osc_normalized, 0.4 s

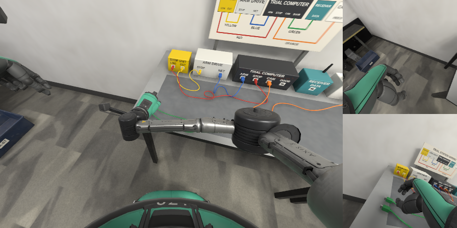R 492 107 79, 48 10 -87, 81 -43 40, 20, tips 17 47 121, 21 83 125, 4 83 125, -10 41 66, -22 39 59. L 424 400 239, 3 -32 -95, -69 -69 21, 20, tips 15 -29 124, 24 -64 126, 6 -64 125, -10 -40 66, -21 -39 60. Base. Head 0 49. Camera 115 0 526, 59 0 -81, 0 -100 0

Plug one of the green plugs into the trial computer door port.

[-0.001, 0.001, -0.064, 0.000, 0.000, 0.014, 0.61, 0.000, 0.000, 0.000, 0.000, 0.000, 0.000, 0.000, 0.000, 0.000, 0.000, 0.000, 0.000, 0.000, 0.000, 0.000, 0.000, 0.000, 0.000, 0.000, 0.000, 0.000, 0.58, 0.000, 0.000, 0.000, 0.000, 0.000, 0.000, 0.000, 0.000, 0.000, 0.000, 0.000, 0.000, 0.000, 0.000, 0.000, 0.000, 0.000, 0.000, 0.000, 0.000]
